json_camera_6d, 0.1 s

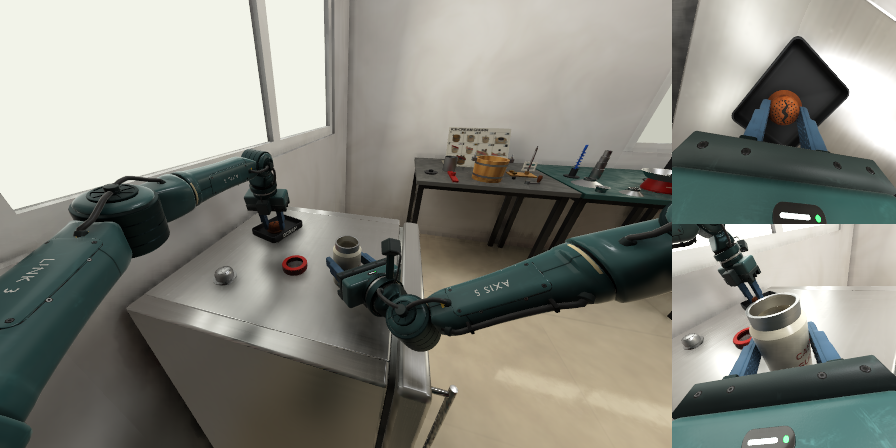R 19 77 495, -43 -30 85, 90 -21 39, 60. L -190 4 693, 2 74 67, 100 3 -6, 38. Base. Camera 1207, 0 -88 -47
{"right": {"position": [0.019, 0.077, 0.495], "rotation": [-0.060, -0.930, -0.362, 0.899, -0.208, 0.385], "gripper": 0.060}, "left": {"position": [-0.190, 0.004, 0.693], "rotation": [0.068, -0.672, 0.737, 0.998, 0.031, -0.063], "gripper": 0.038}, "base": [0.000, 0.000, 0.000]}

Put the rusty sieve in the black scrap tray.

{"right": {"position": [0.019, 0.077, 0.495], "rotation": [-0.060, -0.930, -0.363, 0.899, -0.208, 0.385], "gripper": 0.050}, "left": {"position": [-0.190, 0.004, 0.693], "rotation": [0.068, -0.673, 0.737, 0.997, 0.031, -0.063], "gripper": 0.052}, "base": [0.000, 0.000, 0.000]}
